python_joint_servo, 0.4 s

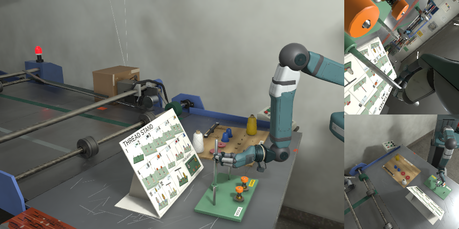R joints 0 59 124 -94 -90, 626 -35 165, 80 -60 2, 60 80 2, 6, tips 15 34 124, 24 55 125, 6 55 125. Torso joints 803. Base. Camera 1010 1162 757, -17 -93 -32, -98 18 -2
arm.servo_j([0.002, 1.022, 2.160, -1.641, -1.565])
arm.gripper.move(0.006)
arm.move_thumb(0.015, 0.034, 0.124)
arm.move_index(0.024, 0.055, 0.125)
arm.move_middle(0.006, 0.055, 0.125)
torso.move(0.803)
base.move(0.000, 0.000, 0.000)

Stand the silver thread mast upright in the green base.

arm.servo_j([0.002, 1.035, 2.151, -1.643, -1.565])
arm.gripper.move(0.000)
arm.move_thumb(0.015, 0.038, 0.123)
arm.move_index(0.024, 0.053, 0.124)
arm.move_middle(0.006, 0.053, 0.124)
